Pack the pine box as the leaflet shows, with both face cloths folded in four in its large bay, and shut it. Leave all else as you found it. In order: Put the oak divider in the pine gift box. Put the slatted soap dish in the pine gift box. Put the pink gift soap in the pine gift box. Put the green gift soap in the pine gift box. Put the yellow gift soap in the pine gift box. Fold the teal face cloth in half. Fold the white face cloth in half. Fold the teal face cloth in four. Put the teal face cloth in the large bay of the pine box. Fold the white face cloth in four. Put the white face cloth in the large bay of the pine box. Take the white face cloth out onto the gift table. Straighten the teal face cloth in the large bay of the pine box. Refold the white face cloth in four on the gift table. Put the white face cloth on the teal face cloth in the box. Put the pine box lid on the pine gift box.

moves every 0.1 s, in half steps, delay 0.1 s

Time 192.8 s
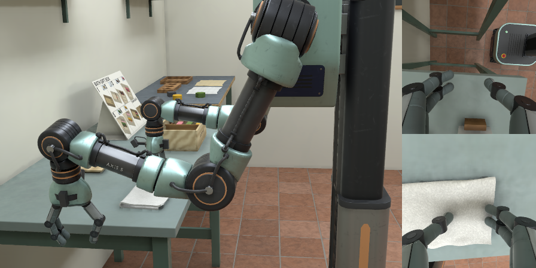C514 R459632641500600501520499598052t500465646i512534647m488534647e536578624 L428618500503598517599499487050t500534646i512467647m488467647e502579478

R502506499
R502504499
hold
hold
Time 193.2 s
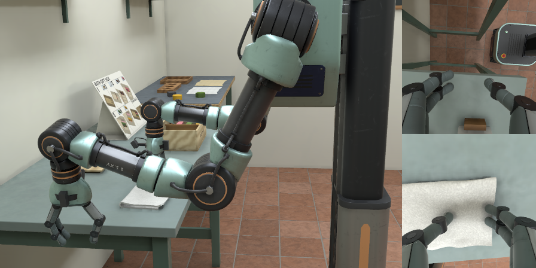C514 R459633641500600501520499598052t500465646i512534647m488534646e536578624 L428618500503598517599499487050t500534646i512467647m488467647e502579478

R502504499
hold
hold
R502506499
hold
Rt500499500
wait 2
Rt500503500i500497500m500498500
Rt500511498i500492499m500492499
Rt500518496i500487498m500487498
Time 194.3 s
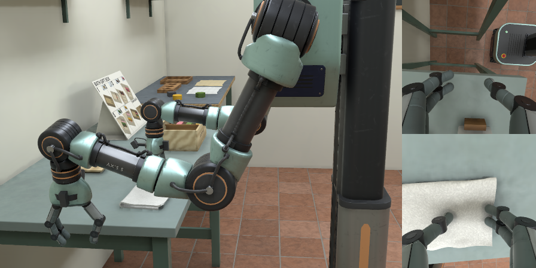C514 R459633641500600501520499598051t500466645i512533646m488533646e536578624 L428618500503598517599499487050t500534646i512467647m488467647e502579479

Rt500518495i500486497m500486497
R503504498t500516496i500486497m500486497
Rt500506499i500492499m500493499
R503502498t500500502i500497501m500497501
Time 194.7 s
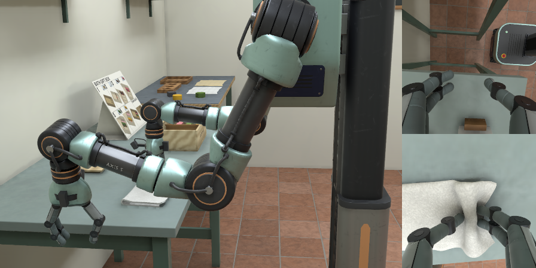C514 R458634641500600501520499598016t500485641i512518643m488518643e536578624 L428618500503598517599499487050t500534646i512467647m488467647e502579478

R503504498t500497503i500500502m500500502
Rt500496503i500501502m500501502
R503506498
hold
Ri500502501
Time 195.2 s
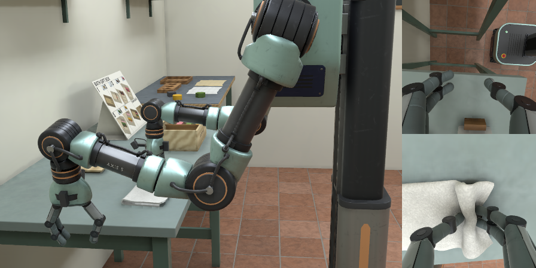C514 R458634641500600501520499598016t500484643i512517645m488517645e536578624 L428618500503598517599499487050t500534646i512467647m488467647e502579479

Rt500496502m500502502
R503506498t500493502i500505502m500505502
Rt500490502i500508502m500508502
Rt500490502i500509502m500509502
R503506500t500491501i500510501m500510501
Rt500492501i500509501m500509501
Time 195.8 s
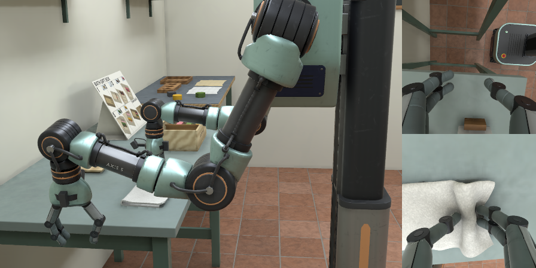C514 R458633640500600501520499598027t500477644i512521646m488521646e536578624 L428618500503598517599499487050t500534646i512467647m488467647e502579478

Rt500492501i500508501m500508501
R504506499i500507501m500507501
Rt500501500i500500501m500500501
R504506499t500511498i500492499m500492499
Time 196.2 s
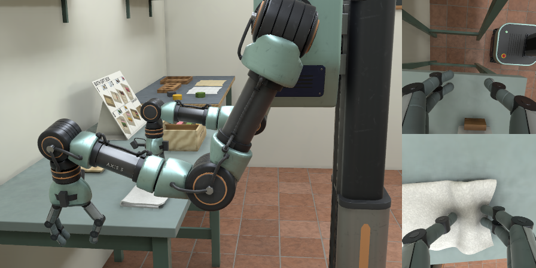C514 R458633641500600501520499598039t500472645i512527646m488527646e536578624 L428618500503598517599499487050t500534646i512467647m488467647e502579478

Rt500520494i500485496m500485496
Rt500520493i500484495m500484495
Rt500516494i500486496m500486496
Rt500508498i500492499m500492499
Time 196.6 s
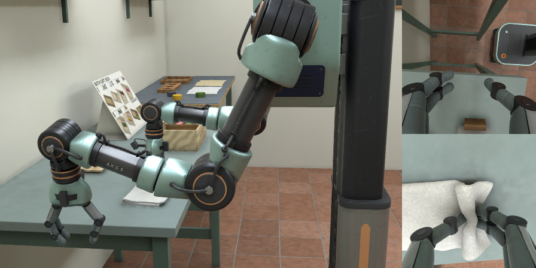C514 R458634641500600501520499598008t500489640i512514642m488514643e536578624 L428618500503598517599499487050t500534646i512467647m488467647e502579478

R503502498t500502501i500497501m500496501
R503504498t500500502i500499502m500499502
Rt500498502i500500501m500500501
Rt500498502i500501501m500500501
R504508499i500501501m500501501
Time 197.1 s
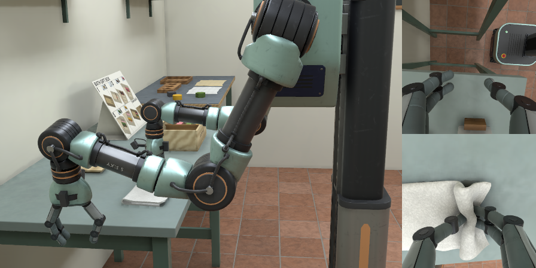C514 R458634641500600501520499598009t500487643i512513644m488513644e536578624 L428618500503598517599499487050t500534646i512467647m488467647e502579479

Rt500496502i500503502m500503502
R504506499t500497502
Rt500502500i500499500m500499500
Rt500507498i500495499m500495499
R503506500
Rt500511495i500491497m500491497
Rt500515494i500488496m500488496
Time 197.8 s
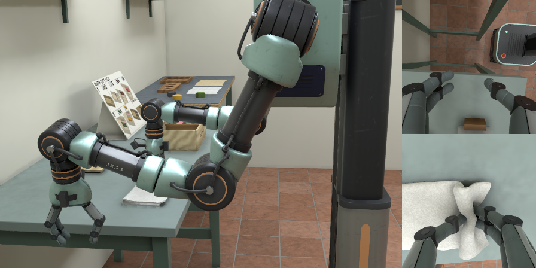C514 R458634641500600501520499598007t500489643i512512645m488512645e536578624 L428618500503598517599499487050t500534646i512467647m488467647e502579478

Rt500515493m500488495
Rt500515493i500488496m500488496
hold
hold
Rm500487495
Ri500488495
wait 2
R503500498
R502494496497500500500
R504486495
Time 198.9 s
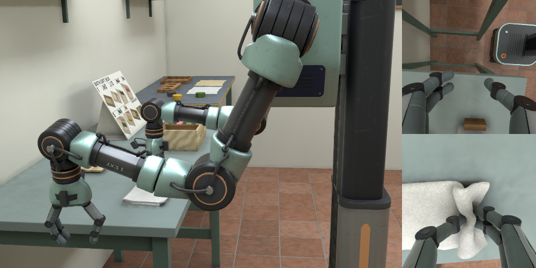C514 R458633641500600501520499598004t500490643i512511645m488511645e536578624 L428618500503598517599499487050t500534646i512467647m488467647e502579478

R504478495
R502474493t500516492
R501474492
R500474490
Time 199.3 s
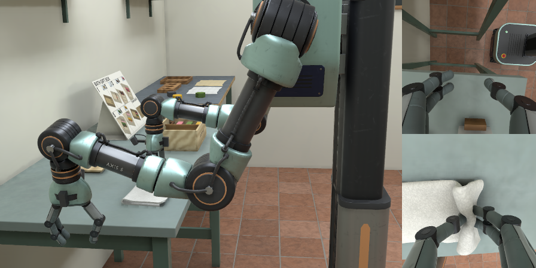C514 R459629639500600500520500598004t500490643i512511645m488511645e537577625 L428617500503598517599499487050t500534646i512467647m488467647e502579478

R499478488
R496478485
R499480483
R498482481
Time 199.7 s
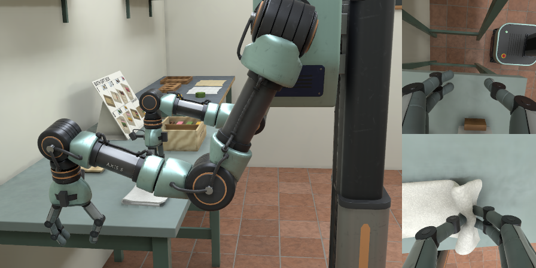C514 R458625637500600500520500598004t500490643i512511645m488511645e536578624 L428618500503598517599499487050t500534646i512467647m488467647e502579478

R499484478
R496488478
R496492478
R497494477
